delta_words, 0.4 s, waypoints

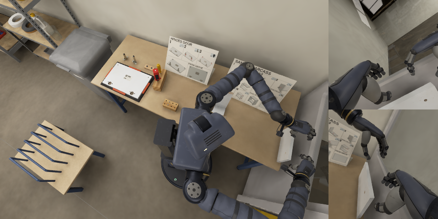R 657 1105 117, 17 91 37, 74 -36 56, 57, tips 15 11 124, 21 83 125, 4 83 125, -13 83 122, -28 86 109. L 686 1041 243, 41 87 -25, -81 48 33, 49, tips 15 -15 124, 21 -79 125, 4 -79 126, -13 -80 122, -28 -81 109. Base. Camera 1282, -10 91 40, 99 11 0

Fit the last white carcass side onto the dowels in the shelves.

R right 0 close 1t500500500i500500500m500500500r500500500l500500500 L left 5 down 55 near 8 tipaway 13 cw 4 tipleft 16 open 1t500500500i500500500m500500500r500500500l500500500 B500500500
